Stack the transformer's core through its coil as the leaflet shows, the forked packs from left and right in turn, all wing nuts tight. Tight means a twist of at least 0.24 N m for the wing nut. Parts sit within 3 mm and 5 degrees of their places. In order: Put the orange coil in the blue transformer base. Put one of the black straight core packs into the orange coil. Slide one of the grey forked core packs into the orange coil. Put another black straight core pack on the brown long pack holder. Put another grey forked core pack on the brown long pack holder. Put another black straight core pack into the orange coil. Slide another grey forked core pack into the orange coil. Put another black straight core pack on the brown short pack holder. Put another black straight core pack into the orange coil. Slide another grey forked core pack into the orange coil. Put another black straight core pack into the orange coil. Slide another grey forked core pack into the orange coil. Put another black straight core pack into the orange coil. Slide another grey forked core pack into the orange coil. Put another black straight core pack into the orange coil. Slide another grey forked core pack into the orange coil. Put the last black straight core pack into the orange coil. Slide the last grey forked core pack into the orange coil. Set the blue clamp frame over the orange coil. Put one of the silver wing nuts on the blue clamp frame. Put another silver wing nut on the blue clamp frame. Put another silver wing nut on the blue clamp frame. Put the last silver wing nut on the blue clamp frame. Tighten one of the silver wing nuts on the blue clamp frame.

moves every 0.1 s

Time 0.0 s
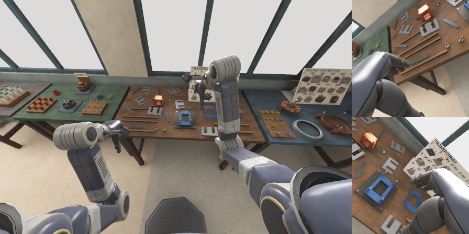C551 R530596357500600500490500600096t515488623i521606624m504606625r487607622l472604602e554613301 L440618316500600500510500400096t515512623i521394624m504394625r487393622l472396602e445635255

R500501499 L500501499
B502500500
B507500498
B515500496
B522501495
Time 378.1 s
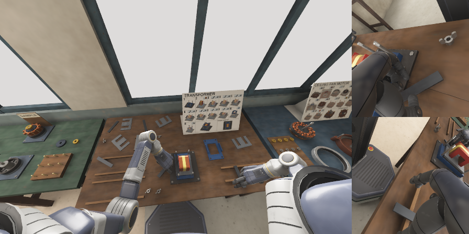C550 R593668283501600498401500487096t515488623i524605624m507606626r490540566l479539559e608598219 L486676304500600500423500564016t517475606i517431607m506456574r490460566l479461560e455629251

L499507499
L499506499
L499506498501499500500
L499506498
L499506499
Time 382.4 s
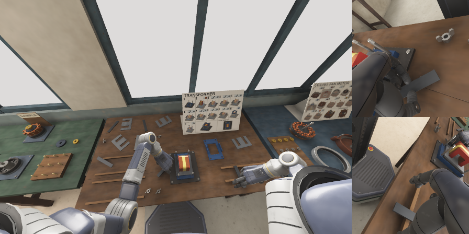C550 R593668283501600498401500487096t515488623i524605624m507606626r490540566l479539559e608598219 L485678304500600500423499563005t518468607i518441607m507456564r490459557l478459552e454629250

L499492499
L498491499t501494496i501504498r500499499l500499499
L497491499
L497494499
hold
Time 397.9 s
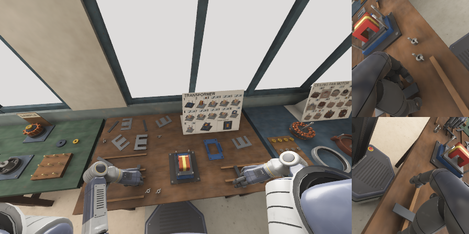C550 R593667283501600498401500487096t515488623i524605624m507606626r490540566l479539559e608598219 L449675284500600501401500490018t515476624i515430625m506457575r490460566l479461560e450628215

hold
L500504500
hold
hold
hold
Lt500496500i500503500
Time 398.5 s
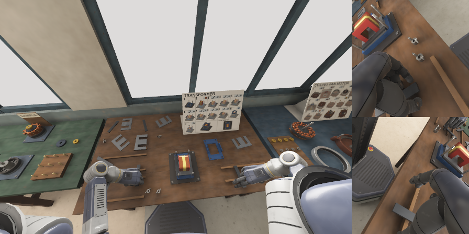C550 R593667283501600498401500487096t515488623i524605624m507606626r490540566l479539559e608598219 L449675284500600501401500490018t515476624i515430625m506457575r490460566l479461560e449628215

Lt500494500i500505500
Lt500494500i500505500
Lt500495500i500506500
Lt500496500i500506500
Lt500496500i500506500
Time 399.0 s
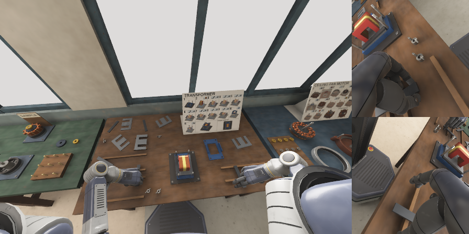C550 R593667283501600498401500487096t515488623i524605624m507606626r490540566l479539559e608598219 L449675284500600501401500490007t515469625i515437626m506457575r490460566l479461560e449628215

Lt500499499i500502499
Lt500494498i501506498m500500499r500500499l500500499
L499503499t501489496i502511496m500500497r500500497l500500497
Lt501486496i502513496l501500497
Lm500500497r500500497
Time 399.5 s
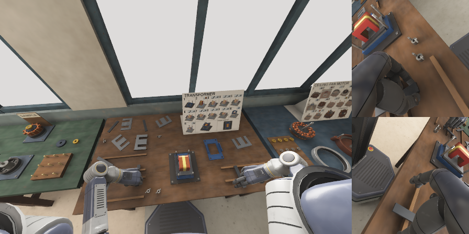C550 R593667283501600498401500487096t515488623i524605624m507606626r490540566l479539559e608598219 L449675284500600501401500490005t515468624i515439625m506457572r490460563l479461557e450628215

Lm500500497r500500497l501499497
Lm500500497
Lm500500497r500500497
Lm500500497r500500497l500500498
hold
Lm500500497r500499497l500500498
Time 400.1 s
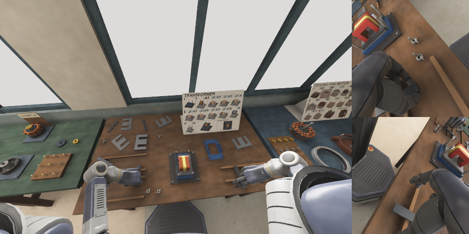C550 R593667283501600498401500487096t515488623i524605624m507606626r490540566l479539559e608598219 L449675284500600501401500490005t515468624i515439625m506456567r490460559l479460553e450628215

hold
Lm500500497l500499499
hold
L499502499m500499498r499499499l500499499
L499500499
L499498499
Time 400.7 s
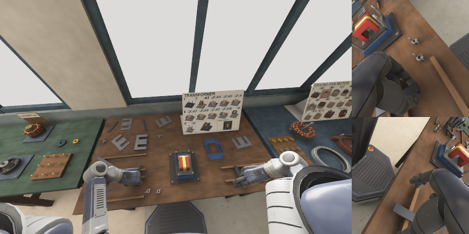C550 R593667283501600498401500487096t515488623i524605624m507606626r490540566l479539559e608598219 L449674284500600501401500490006t515468624i515439625m506455563r490458556l478459551e450628215

L499496500r500498499l500499500
L499495501
L499493501
L499492501
L499492502
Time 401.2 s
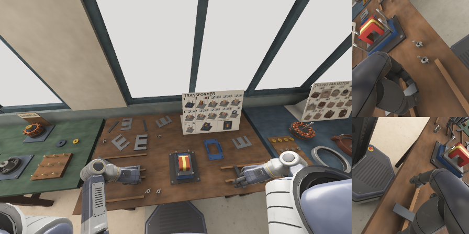C550 R593667283501600498401500487096t515488623i524605624m507606626r490540566l479539559e608598219 L448669284500600501401500490006t515468624i515439625m506455563r490457556l478458551e450628216

L500492502
L500491503
L500491504
L499492503
L499494502
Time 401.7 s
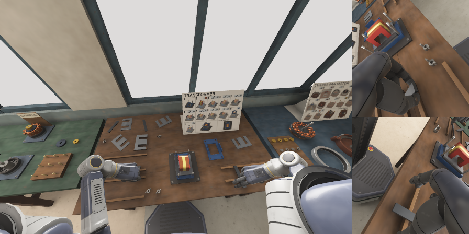C550 R593667283501600498401500487096t515488623i524605624m507606626r490540566l479539559e608598219 L448663287500600501401500490006t515468624i515439625m506455563r490457556l478458551e450629220

L499498501
hold
hold
hold
Lt503488496i502512496m500500499
hold
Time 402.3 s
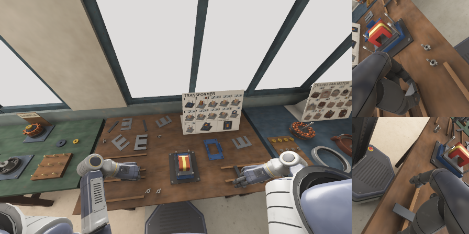C550 R593667283501600498401500487096t515488623i524605624m507606626r490540566l479539559e608598219 L448663287500600501401500490006t515468624i515439625m507455563r490457556l478458551e450629220

hold
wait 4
Lt500488497
hold
hold
hold
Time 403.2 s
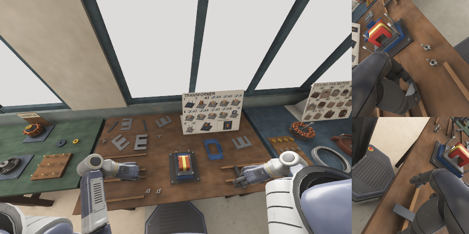C550 R593667283501600498401500487096t515488623i524605624m507606626r490540566l479539559e608598219 L448663287500600501401500490006t516468624i516439625m507455562r490457556l478458551e450629220

hold
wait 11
L499499502
L499496505
L499494509
L498492512
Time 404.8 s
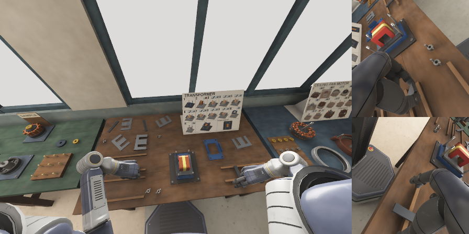C550 R593667283501600498401500487096t515488623i524605624m507606626r490540566l479539559e608598219 L448660289500600501401500490006t515468624i516439625m507455562r490457556l478458551e450630224

L497492513
L497492514500500499500
L499495512
L499498508
L499499505e496500507
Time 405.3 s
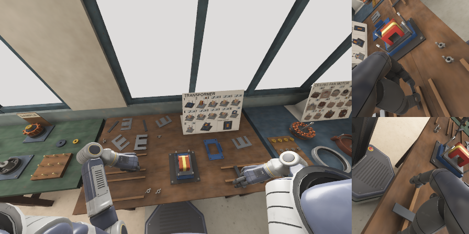C550 R593667283501600498401500487096t515488623i524605624m507606626r490540566l479539559e608598219 L448656296501600500401501490006t515468624i516439625m507455562r490457556l478458551e450631233

L498498505e493500505
L498496507e490500507
L498495510
L498493512
L499493511e488499510
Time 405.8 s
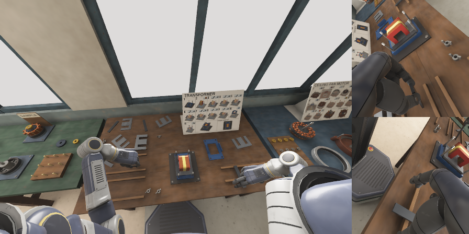C550 R593667283501600498401500487096t515488623i524605624m507606626r490540566l479539559e608598219 L447653301501600500401501490006t515468624i516439625m507455562r490457556l478458551e446631238

L499495507e487499506
L498493502e488499503
L499492500e489499502
L499494499e491499501
L499496498e493500500
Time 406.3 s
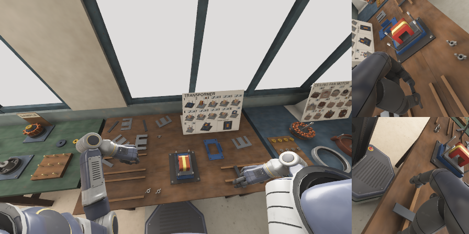C550 R593667283501600498401500487096t515488623i524605624m507606626r490540566l479539559e608598219 L447649303501600501401501490006t515468624i516439625m507455562r490457556l478458551e440630239

hold
hold
hold
hold
L499500499
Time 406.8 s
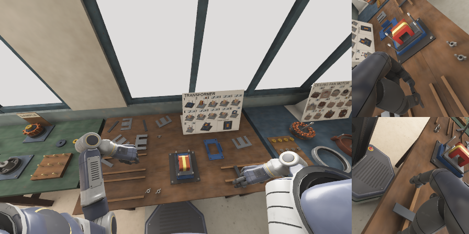C550 R593667283501600498401500487096t515488623i524605624m507606626r490540566l479539559e608598219 L447648303501600501401501490006t515468624i516439625m507455562r490457556l478458551e439630239

L499499499
hold
hold
hold
hold
hold
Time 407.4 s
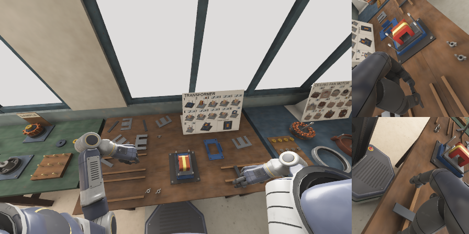C550 R593667283501600498401500487096t515488623i524605624m507606626r490540566l479539559e608598219 L447648303501600501401501490006t515468624i516439625m507455562r490457556l478458551e439630239

hold
hold
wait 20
L505494499
L511487500e492498503
L516482501e489498505
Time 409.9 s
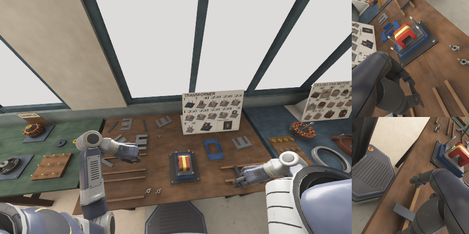C550 R593667283501600498401500487096t515488623i524605624m507606626r490540566l479539559e608598219 L450644303500600501401500490006t515468624i516439625m507455562r490457556l478458551e438630240

L518479501500499499500
L520477500
L520478500500500498500
L522482500
L526487501
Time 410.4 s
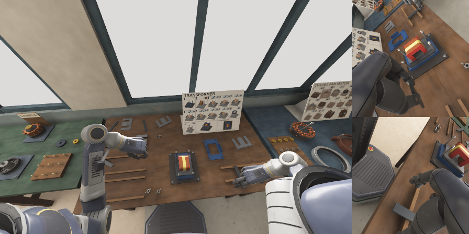C550 R593667283501600498401500487096t515488623i524605624m507606626r490540566l479539559e608598219 L462633304502600500401502490006t515468624i516439625m507455562r490457556l478458551e434629245

L529490502
L531493502
L531494502
L531494502
L531494502
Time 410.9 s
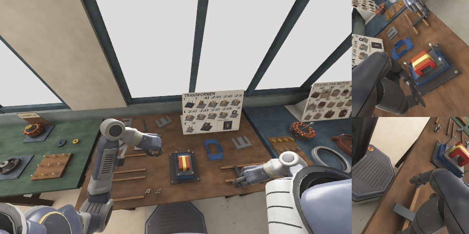C550 R593667283501600498401500487096t515488623i524605624m507606626r490540566l479539559e608598219 L480628306502600500401502490006t515468624i516439625m507455562r490457556l478458551e433628251

L531494502
L531497502
L531500502
L531501502e500495516
L531501502
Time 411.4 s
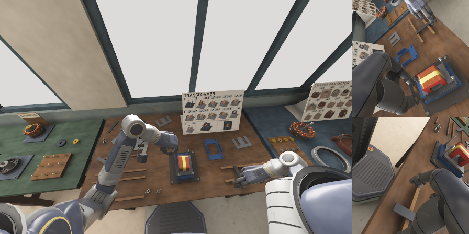C550 R593667283501600498401500487096t515488623i524605624m507606626r490540566l479539559e608598219 L497627308502600500401502490006t515468624i516439625m507455562r490457556l478458551e433625260

L530501502
L531501502
L531501502
L531501502
L531500501
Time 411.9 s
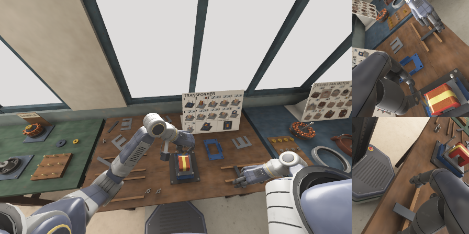C550 R593667283501600498401500487096t515488623i524605624m507606626r490540566l479539559e608598219 L515628309502600500401502490006t515468624i516439625m507455562r490457556l478458551e437622270

L529501501
L524510502
L518519502
L509524500
L501525499
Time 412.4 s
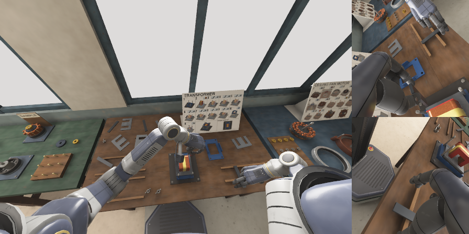C550 R593667283501600498401500487096t515488623i524605624m507606626r490540566l479539559e608598219 L525636310502600500401502490006t515468624i516439625m507455562r490457556l478458551e441621273

L498520500
L498513500
L498507499
hold
hold
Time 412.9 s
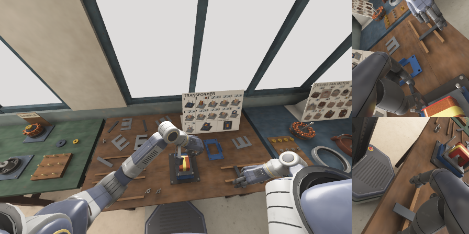C550 R593667283501600498401500487096t515488623i524605624m507606626r490540566l479539559e608598219 L525641311503600500401503490006t515468624i516439625m507455562r490457556l478458551e441623269

L499500499
hold
hold
hold
hold
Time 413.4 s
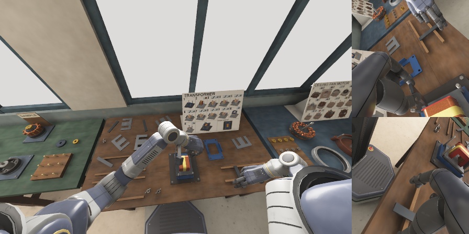C550 R593667283501600498401500487096t515488623i524605624m507606626r490540566l479539559e608598219 L525641311503600500401503490006t515468624i516439625m507455562r490457556l478458551e441623269

hold
hold
hold
hold
hold
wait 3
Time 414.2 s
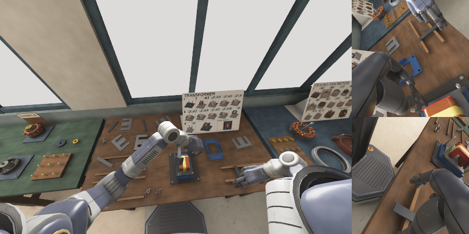C550 R593667283501600498401500487096t515488623i524605624m507606626r490540566l479539559e608598219 L525641311503600500401503490006t515468624i516439625m507455562r490457556l478458551e441623269

hold
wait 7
Lt502487496i502511497
hold
hold
hold
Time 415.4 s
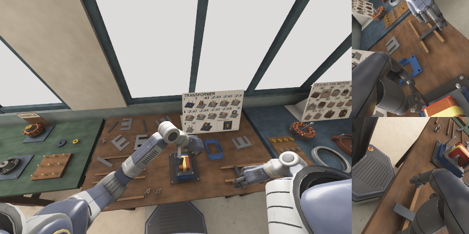C550 R593667283501600498401500487096t515488623i524605624m507606626r490540566l479539559e608598219 L525641311503600500401503490006t516468624i516439626m507455562r490457556l478458551e441623269

L497502501
L495504504
L494506507
L494507506
L496507499
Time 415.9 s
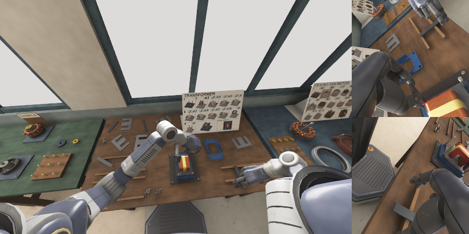C550 R593667283501600498401500487096t515488623i524605624m507606626r490540566l479539559e608598219 L523643313502600500401503489006t516468624i516439626m507455562r490457556l478458551e440623269

L499506492
L501505488
L501504487
L501505486
L500506487
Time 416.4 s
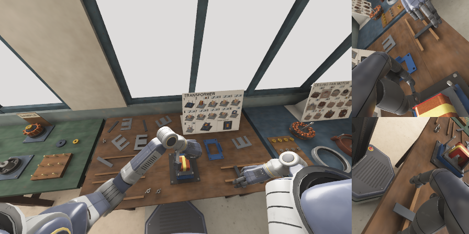C550 R593667283501600498401500487096t515488623i524605624m507606626r490540566l479539559e608598219 L523646307503600500401503489006t516467624i516439626m507455562r490457556l478458551e440625264

L500506487
L500506487
L500507488
L500509488
L501509489
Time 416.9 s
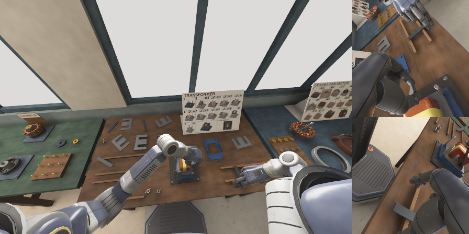C550 R593667283501600498401500487096t515488623i524605624m507606626r490540566l479539559e608598219 L524650301503600500401503490006t516467624i516439626m507455562r490457556l478458551e441628257

L501509490
L500510490
L500511491
L500513494
L499514496
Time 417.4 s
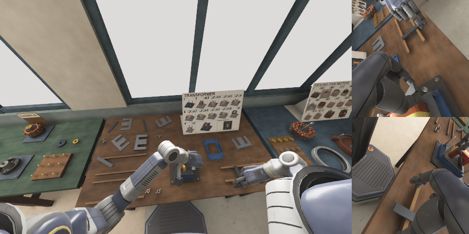C550 R593667283501600498401500487096t515488623i524605624m507606626r490540566l479539559e608598219 L524656297502600500401503489006t516467624i516438626m507455562r490457556l478458551e441629250

L499513498
L499513500
L499513500
L499512499t501489497i502513496
L499509499
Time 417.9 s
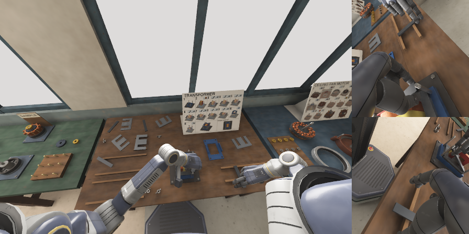C550 R593667283501600498401500487096t515488623i524605624m507606626r490540566l479539559e608598219 L524662297502600500401502490006t516468624i516439626m507455562r490457556l478458551e442630247

L499507499
hold
hold
hold
hold
L500501499
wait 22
L499501499
L498502499
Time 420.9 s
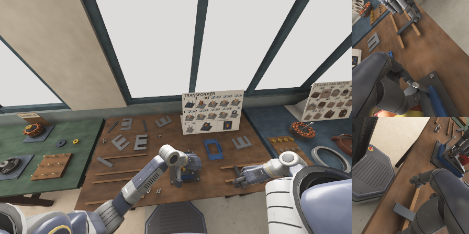C550 R593667283501600498401500487096t515488623i524605624m507606626r490540566l479539559e608598219 L525663297503600501401503490006t516468624i516439626m507455562r490457556l478458551e442630247

L498504499
L498505498
L499506498
L499506499t502488497i501512496
L499506499
